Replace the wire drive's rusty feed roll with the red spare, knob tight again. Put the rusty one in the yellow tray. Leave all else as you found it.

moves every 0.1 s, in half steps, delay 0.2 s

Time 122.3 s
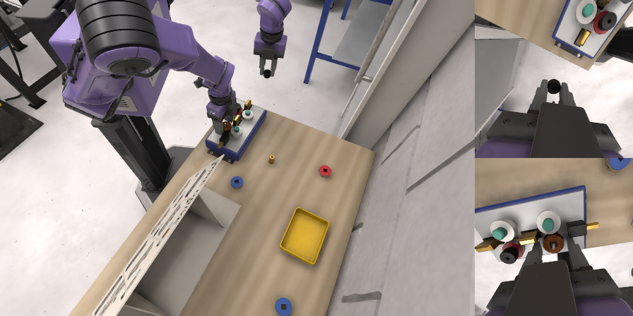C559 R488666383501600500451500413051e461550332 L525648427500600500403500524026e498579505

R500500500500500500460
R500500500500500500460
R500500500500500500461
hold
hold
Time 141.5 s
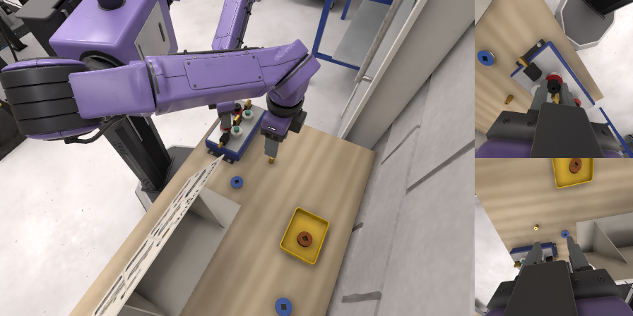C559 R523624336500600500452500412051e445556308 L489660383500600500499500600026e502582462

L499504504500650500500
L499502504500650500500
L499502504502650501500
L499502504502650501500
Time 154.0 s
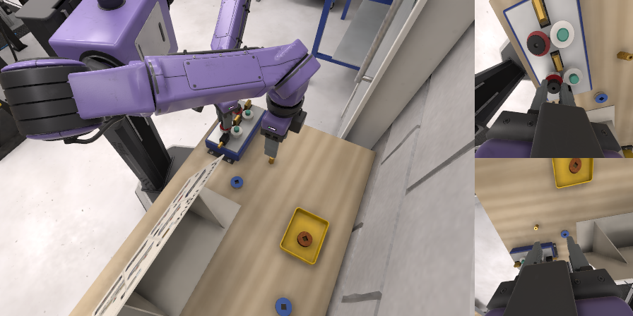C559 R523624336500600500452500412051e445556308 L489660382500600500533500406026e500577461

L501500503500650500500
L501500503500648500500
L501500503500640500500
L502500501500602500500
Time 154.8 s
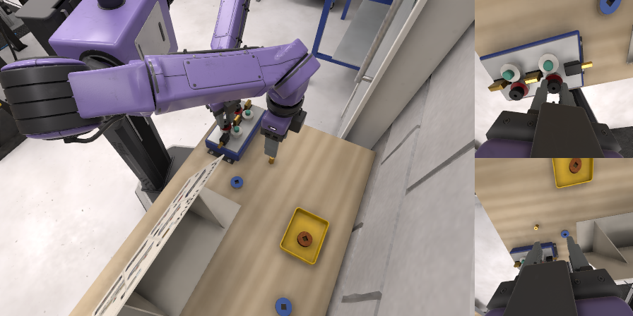C559 R523624336500600500452500412051e445556308 L489661383500600500419500442026e500577461

hold
L502500501500496500510
L502500501500484500500
L502498501500448500500
L500498500500408500500
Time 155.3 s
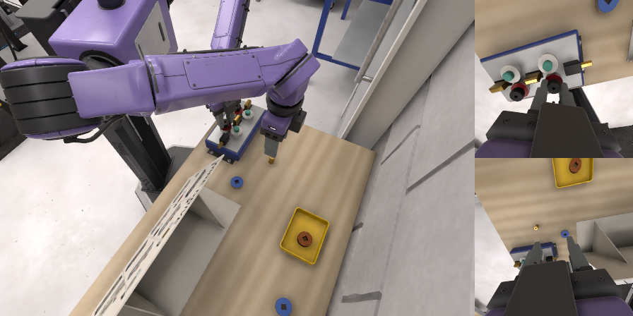C559 R523624336500600500452500412051e445556308 L489661383500600500419500442036e500577461

L498498499500378500500
L497500501500364500500e498498499
L499500502500360500500
L499500502500358500500
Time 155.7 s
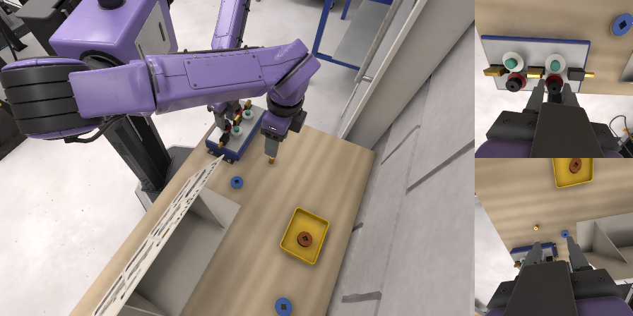C559 R523624336500600500452500412051e445556308 L489660383500600500456500410036e500577461

L500498500500358500500
L500498500500358500500
L500500500500358500500
L500500500500358500500
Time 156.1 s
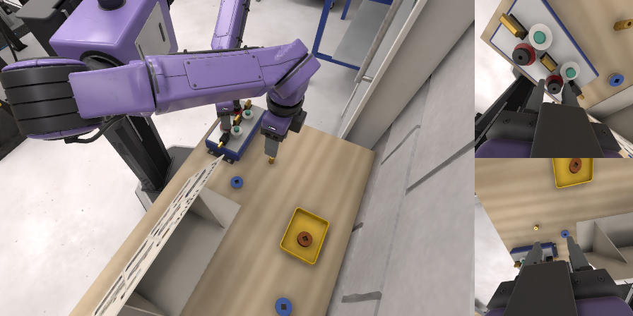C559 R523624336500600500452500412051e445556308 L489660383500600500534500406036e500577461

L500500500500360500500
L500500500501360498500
L500500500501360498500
L500500500501358498500
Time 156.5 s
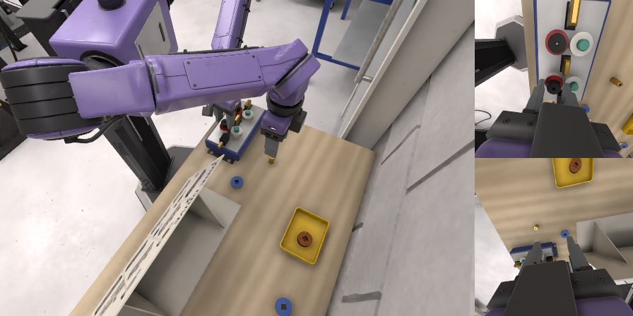C559 R523624336500600500452500412051e445556308 L489660383499600500591501458036e501578461

L500500500500358500500e502502501
L500500500500358500500
L500500500500358500500
L499500502500358500500
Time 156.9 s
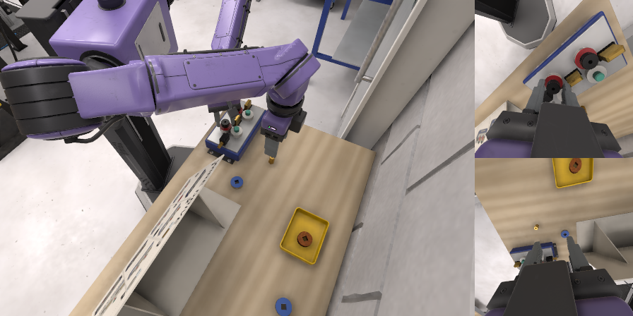C559 R523624336500600500452500412051e445556308 L489660383500600500593500536036e501579462

L500500500501358498500
L500500500501360498500
L500500500501360498500
L500500500500358500500
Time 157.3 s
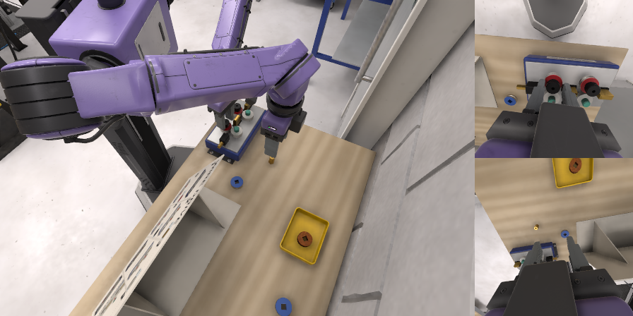C559 R523624336500600500452500412051e445556308 L489660383500600500540500592036e502580462

L499502502500358500500
L497502501500366500500e501504503
L499502502500404500500
L500500500500446500464
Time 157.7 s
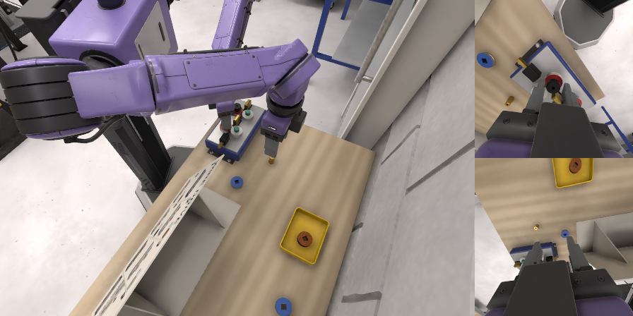C559 R523624336500600500452500412051e445556308 L489660383500600500462500593036e502582462

L500500500500484500500
L500500500500508500500
L497500501500550500500
L497500501500590500500
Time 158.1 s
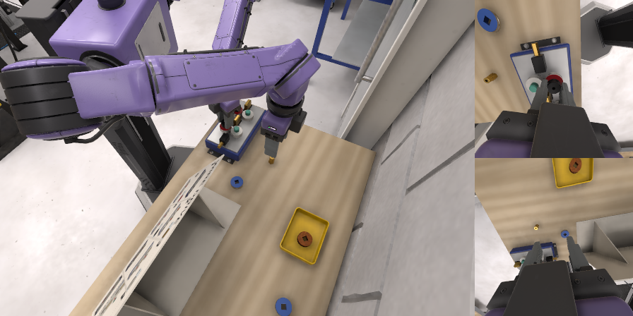C559 R523624336500600500452500412051e445556308 L489661383500600500435500576026e502582462

L497500501500622500500
L497500501500636500500
L497500501500640500500
L497500501500640500500
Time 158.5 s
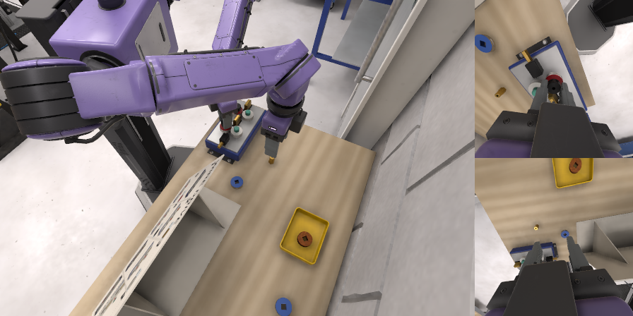C559 R523624336500600500452500412051e445556308 L490661383500600500477500597026e502581462

L497500503500640500500
L497500503500640500500
L499500504500640500500
L499500504500640500500
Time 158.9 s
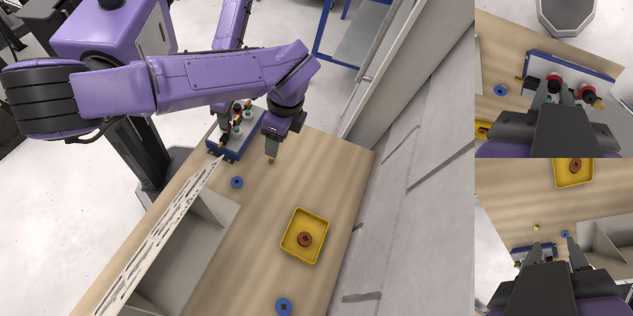C559 R523624336500600500452500412051e445556308 L489661382500600500552500585026e501580462

L499500504500640500500
L498500506500640500500
L498500506500640500500
L500500506500640500500
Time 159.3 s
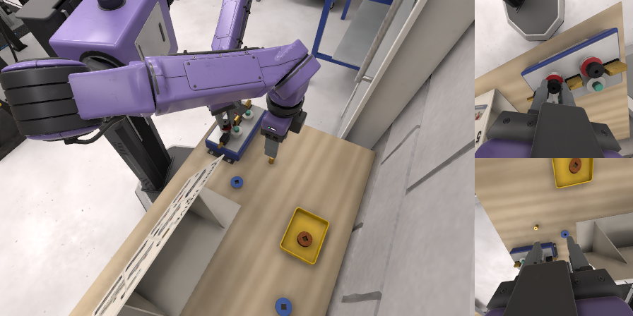C559 R523624336500600500452500412051e445556308 L489661382500600500597500524026e501579461

L501500504502640501500
L501500504502642501500
L501500504500642500500
L502500505500640500500e494486498
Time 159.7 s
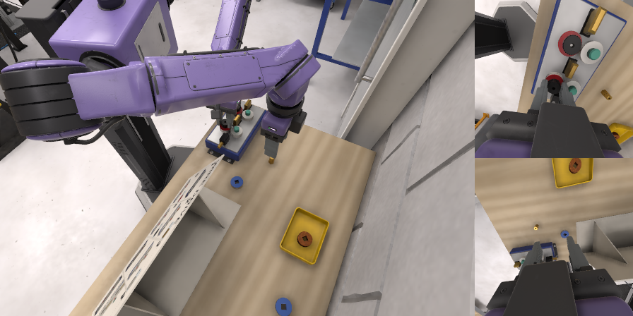C559 R523624336500600500452500412051e445556308 L489661382500600500586500449026e501578461

L502500505500640500500
L502500505500640500500
L503500503500640500500
L503500503500640500500
